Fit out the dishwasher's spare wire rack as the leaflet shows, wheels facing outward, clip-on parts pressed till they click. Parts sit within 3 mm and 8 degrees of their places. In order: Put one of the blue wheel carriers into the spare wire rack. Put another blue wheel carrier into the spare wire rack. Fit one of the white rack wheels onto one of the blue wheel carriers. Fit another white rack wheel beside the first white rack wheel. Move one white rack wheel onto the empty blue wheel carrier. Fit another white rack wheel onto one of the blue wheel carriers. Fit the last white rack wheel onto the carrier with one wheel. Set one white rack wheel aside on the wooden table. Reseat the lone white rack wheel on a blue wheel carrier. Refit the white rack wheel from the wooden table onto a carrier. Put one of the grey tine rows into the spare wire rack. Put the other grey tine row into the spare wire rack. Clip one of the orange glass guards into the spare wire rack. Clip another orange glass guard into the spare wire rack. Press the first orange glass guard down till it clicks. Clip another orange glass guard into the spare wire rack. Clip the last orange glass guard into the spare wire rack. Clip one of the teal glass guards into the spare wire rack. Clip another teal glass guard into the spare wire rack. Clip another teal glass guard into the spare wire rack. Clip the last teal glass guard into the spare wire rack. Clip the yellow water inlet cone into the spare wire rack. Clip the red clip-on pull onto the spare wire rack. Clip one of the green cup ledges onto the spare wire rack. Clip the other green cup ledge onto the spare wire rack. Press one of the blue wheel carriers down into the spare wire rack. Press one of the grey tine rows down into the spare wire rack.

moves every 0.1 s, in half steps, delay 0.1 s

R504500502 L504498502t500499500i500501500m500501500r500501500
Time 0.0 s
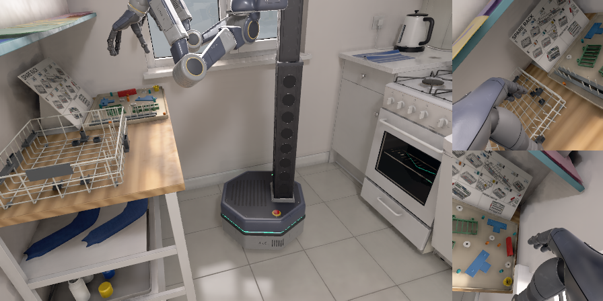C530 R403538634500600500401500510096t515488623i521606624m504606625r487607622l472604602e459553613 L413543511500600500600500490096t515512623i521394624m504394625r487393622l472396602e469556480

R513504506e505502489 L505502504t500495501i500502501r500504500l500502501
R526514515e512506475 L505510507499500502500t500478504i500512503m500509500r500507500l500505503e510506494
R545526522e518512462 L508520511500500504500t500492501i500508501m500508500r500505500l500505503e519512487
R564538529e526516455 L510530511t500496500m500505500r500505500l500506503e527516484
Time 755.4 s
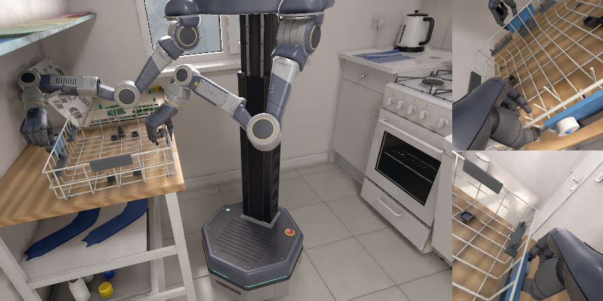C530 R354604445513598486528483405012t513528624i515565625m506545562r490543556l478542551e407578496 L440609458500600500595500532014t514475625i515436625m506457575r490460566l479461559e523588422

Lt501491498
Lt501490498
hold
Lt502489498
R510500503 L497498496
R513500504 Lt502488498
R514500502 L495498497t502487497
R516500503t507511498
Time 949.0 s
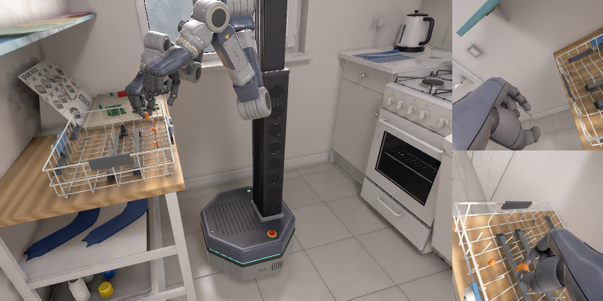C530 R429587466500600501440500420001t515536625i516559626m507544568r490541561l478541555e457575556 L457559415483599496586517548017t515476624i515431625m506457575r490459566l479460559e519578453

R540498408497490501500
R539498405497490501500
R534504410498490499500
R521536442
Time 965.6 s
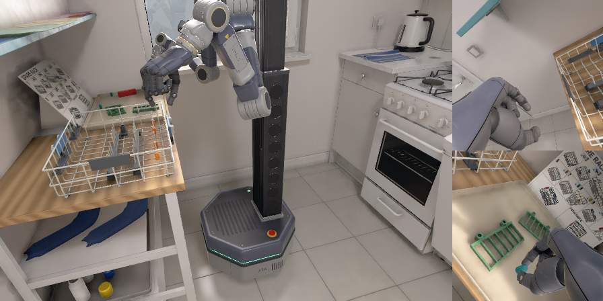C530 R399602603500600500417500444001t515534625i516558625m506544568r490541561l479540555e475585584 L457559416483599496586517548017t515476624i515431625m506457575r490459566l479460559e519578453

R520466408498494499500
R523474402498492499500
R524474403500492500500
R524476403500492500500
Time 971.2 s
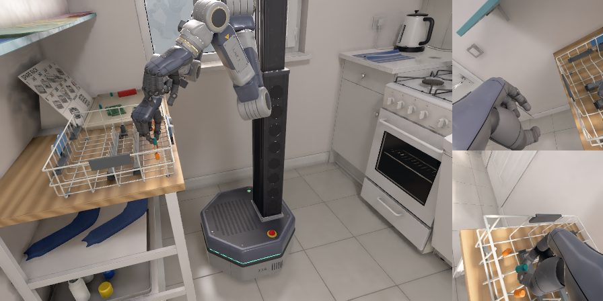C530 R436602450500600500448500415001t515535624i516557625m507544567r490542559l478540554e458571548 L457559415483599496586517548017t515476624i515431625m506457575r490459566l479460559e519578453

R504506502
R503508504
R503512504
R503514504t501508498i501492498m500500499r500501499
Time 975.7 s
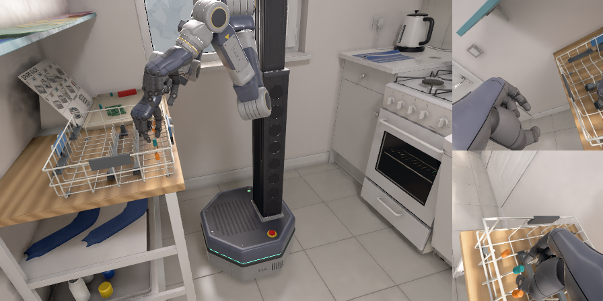C530 R436599450500600500448500415012t515528624i515567626m507543573r490541563l478539558e458571548 L457559415483599496586517548017t515476624i515431625m506457575r490459566l479460559e519578453

R471438551500512500500
R460460574500514500500r500499501
R455484589500516500500r500499501
R450498596502516501500
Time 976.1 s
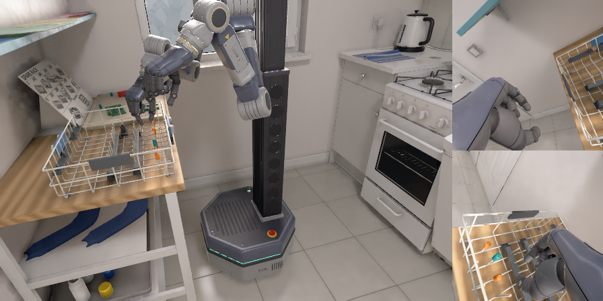C530 R429589462500600499441499419012t515528624i515567626m506543574r490541565l479539560e456572551 L457559415483599496586517548017t515476624i515431625m506457575r490459566l479460559e519578453

R448502595503516499500
R450502596501516498500
R450498594500516500500
R450498594502516501500
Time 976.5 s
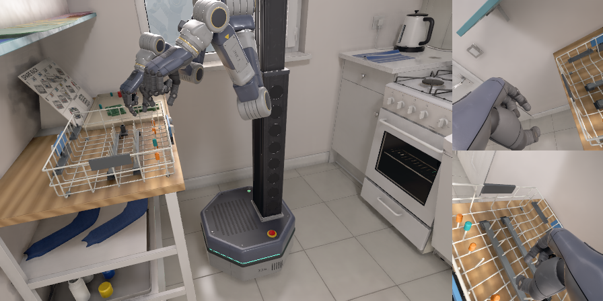C530 R418589482500600499432500427012t515528624i515567626m506543574r491540566l479539560e459578562 L457559415483599496586517548017t515476624i515431625m506457575r490459566l479460559e519578453

R451500592502516501500
R451502592500516500500
R450500594500516500500
R450498596502516501500
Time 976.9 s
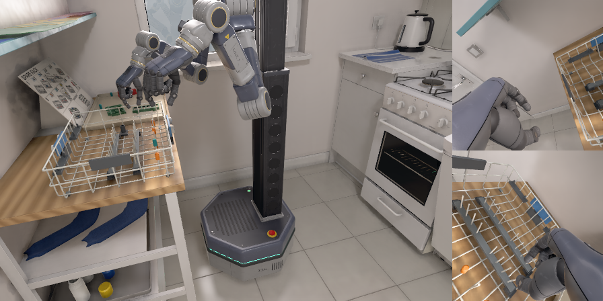C530 R407589502500600499423500436012t515528624i515567626m506543574r491540566l479539560e462581571 L457559415483599496586517548017t515476624i515431625m506457575r490459566l479460559e519578453

R450498594502516501500
R449498591500516500500
R449498588500516500500
R448500590500516500500
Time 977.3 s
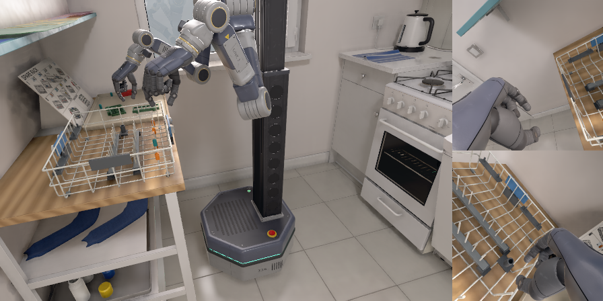C530 R395588522500600500416500446012t515528624i515567626m506543574r491540566l479539560e465583576 L457559415483599496586517548017t515476624i515431625m506457575r490459566l479460559e519578453

R446502589500516500500
R440506584502518501500
R435508580502518501500
R431510578500516500500
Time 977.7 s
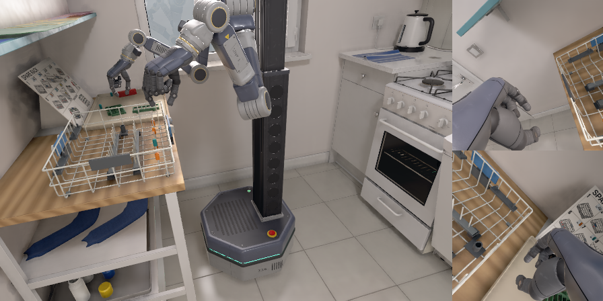C530 R382590540500600500410500457012t515528624i515567626m506543574r491540566l479539560e464583578 L457559415483598496586517548017t515476624i515431625m506457575r490459566l479460559e519578453

R430510577500516500500
R430508577502518501500
R431508578502518501500
R431510580499518502500
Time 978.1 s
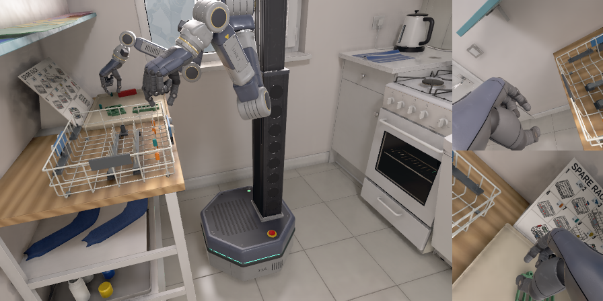C530 R367592557501600501405501469012t515528624i515567626m506543574r491540566l479539560e456580579 L457559415483599496586517548017t515476624i515431625m506457575r490459566l479460559e519578453

R432510581499516502500
R433510579499516502500
R433510579501518503500
R436510578502518501500
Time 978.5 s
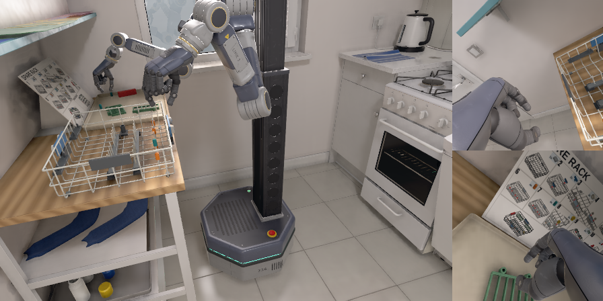C530 R351594574500600500402500481012t515528624i515567626m506543574r491540566l479539560e447576581 L457559416483598496586517548017t515476624i515431625m506457575r490459566l479460559e519578453

R437512576502516501500
R435528571501514503500
R434544564499512502500
R438554555499510502500
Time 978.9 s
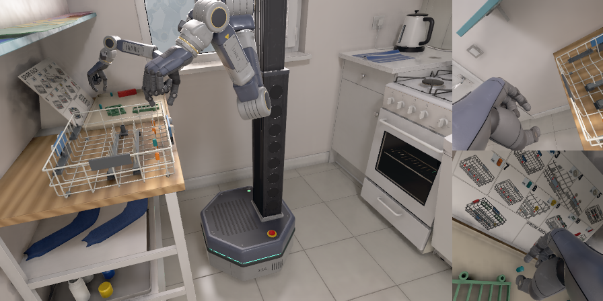C530 R337600590501600500400501492012t515528624i515567626m506543574r491540566l479539560e437570585 L457559416483598496586517548017t515476624i515431625m506457575r490459566l479460559e519578453

R449558546501508503500
R474558527
R494548508
R503528499
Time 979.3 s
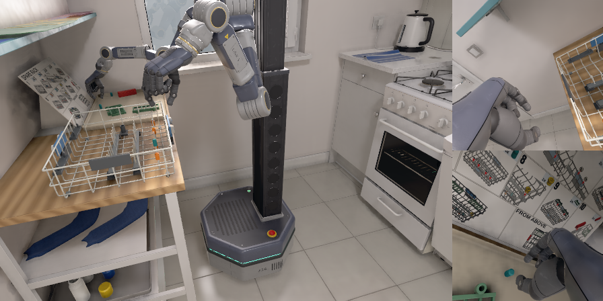C530 R328612599501600500400501497012t515528624i515567626m506543574r490540566l479539560e430564589 L456559416483599496586517548017t515476624i515431625m506457575r490459566l479460559e519578453

hold
R503500499
hold
hold
hold
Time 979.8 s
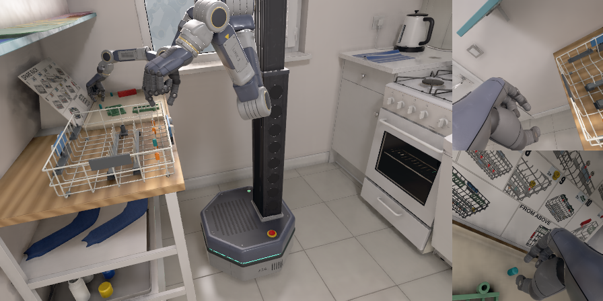C530 R328615598500600500400500497012t515528624i515567626m506543574r491540566l479539560e430564589 L457559416483599496586517548017t515476624i515431625m506457575r490459566l479460559e519578453

R503498499
R504498497
hold
hold
hold
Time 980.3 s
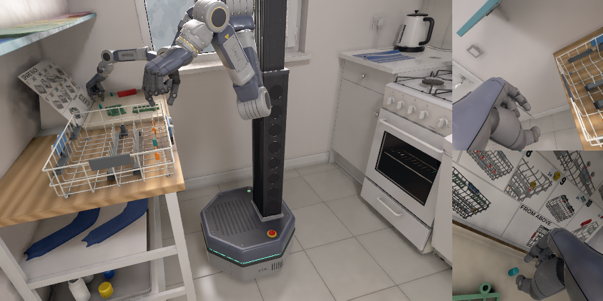C530 R328614598500600500400500497012t515528624i515567626m506543574r490540566l479539560e431564588 L457559416483599496586517548017t515476624i515431625m506457575r490459566l479460559e519578453

R503508499
R503520499
R503526499
R503528499
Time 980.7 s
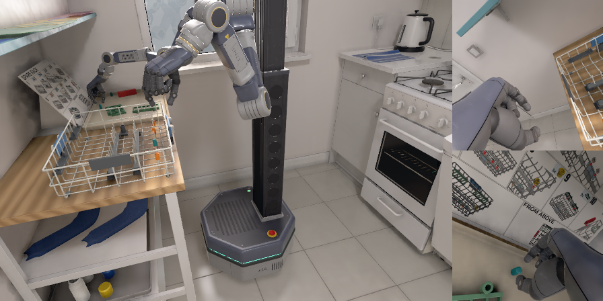C530 R328618598500600500400500497012t515528624i515567626m506543574r490540566l479539560e431564588 L457559416483599496586517548017t515476624i515431625m506457575r490459566l479460559e519578453

R502522501
R502516501
hold
hold
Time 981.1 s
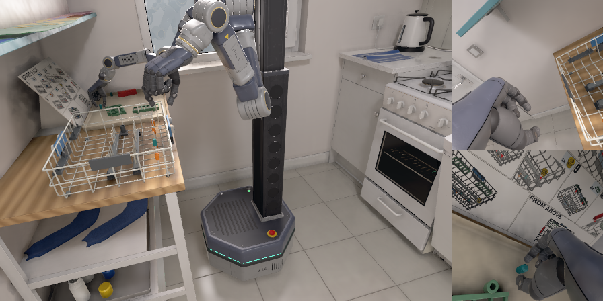C530 R328622597500600500400500497012t515528624i515567626m506543574r490540566l479539560e431564589 L457559416483599496586517548017t515476624i515431625m506457575r490459566l479460559e519578453

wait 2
R503496499t500502500i500497500
R504494497t501503500i501495499r500500499l500501499
Rt500502501i500496500r499500500l500501500
Rt500503500i501495500
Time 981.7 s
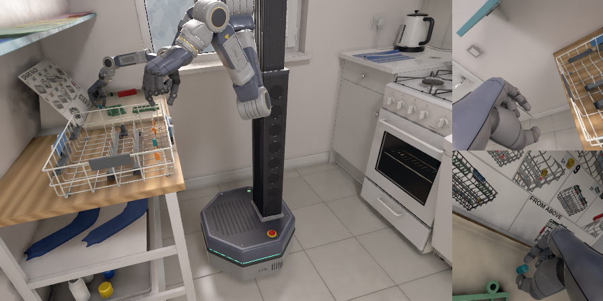C530 R328622597500600500400500497009t515529624i515565625m506543574r491540566l479539560e431565588 L457559416483599496586517548017t515476624i515431625m506457575r490459566l479460559e519578453

Rt500504500i500496500r500500501
Rt500505500i501495500
Rt500504500i500495500
Ri500495500
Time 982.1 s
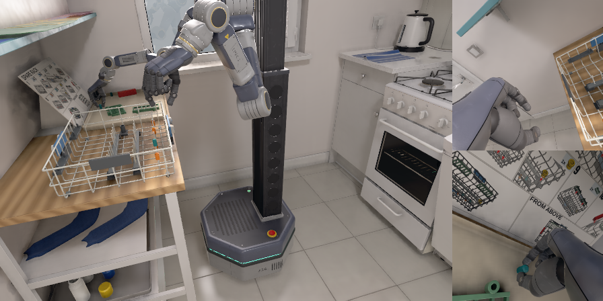C530 R328622597500600500400500497003t515533624i516559625m506543574r490540566l479540560e431565588 L457559416483599496586517548017t515476624i515431625m506457575r490459566l479460559e519578453

Rt500503499i500497499r500500499l500500499
Rt500506498i501495498m500500497r500500497l500500497
hold
Rt500508498i501493498m500500497r500500497l500500497
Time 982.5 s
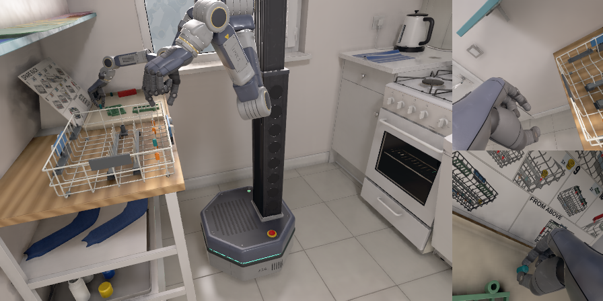C530 R328622597500600500400500497001t515534624i516558626m506543573r490540565l479540559e431565588 L457559416483599496586517548017t515476624i515431625m506457575r490459566l479460559e519578453

R503494499m500500497r500500497l500500498
R503488499m500500497l500500498
R502478501
R502466501t501507498m500500497r500501498l500501498
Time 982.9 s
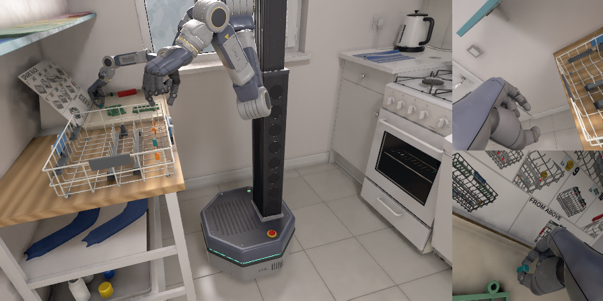C530 R328621597500600500400500497001t515534624i516558626m506544569r490540561l479540555e431565588 L457559416483599496586517548017t515476624i515431625m506457575r490459566l479460559e519578453

R502458501
R502458501
R501472503
hold
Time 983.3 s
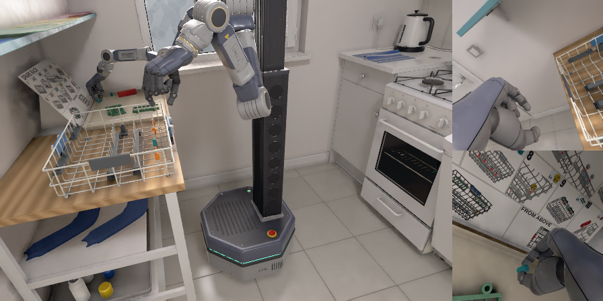C530 R328613597500600500400500497001t515534624i516558626m506544566r490541559l478541554e431565588 L457559416483599496586517548017t515476624i515431625m506457575r490459566l479460559e519578453

R502498501
hold
R504494500
R512480493
R524464483t502506498i501494498r499501500
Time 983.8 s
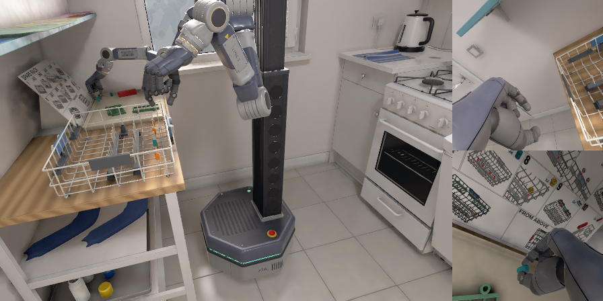C530 R328611597500600500400500497001t515534624i516558626m506544566r490541559l478541554e431565588 L457559416483599496586517548017t515476624i515431625m506457575r490459566l479460559e519578453

R542446469t502506499m500500501
R554436457500498500500t501506499l501500501
R559448442501490498500i501495499
R562466428499484497500r500500501
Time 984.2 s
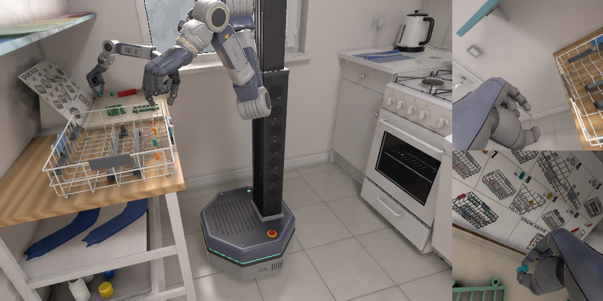C530 R336601591499600500400499496001t516534625i516557626m506544567r490542559l478541554e437570585 L457559416483599496586517548017t515476624i515431625m506457575r490459566l479460559e519578453

R563478419499480497500
R563482419500480500500
R563482419500480500500
R563480419499478497500
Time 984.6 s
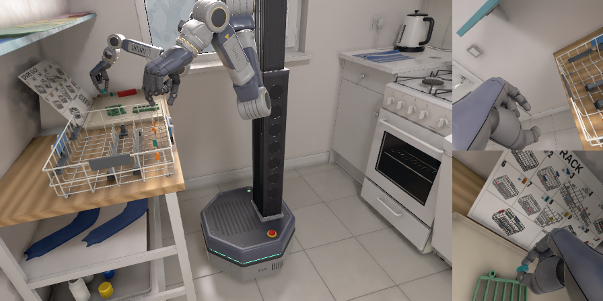C530 R349595574499600501401499483001t516535625i516558626m506544567r490542560l479541554e445575581 L457559416483599496586517548017t515476624i515431625m506457575r490459566l479460559e519578453

R563478419499478497500
R563476419498480499500
R563478419498480499500
R564480422501480498500
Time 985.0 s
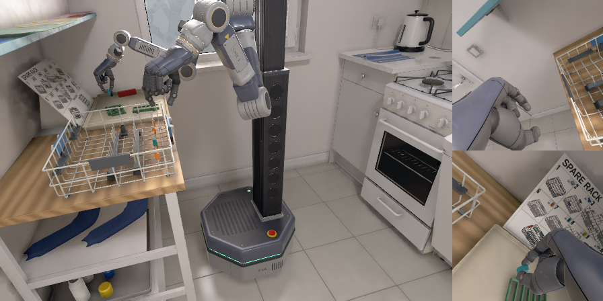C530 R363590556499600500405499469001t516535625i516558626m506544567r490542560l479541554e452579579 L457559416483599496586517548017t515476624i515431625m506457575r490459566l479460559e519578453

R563484424501480498500
R561488425498480499500
R561494423498482499500
R564498422500482500500
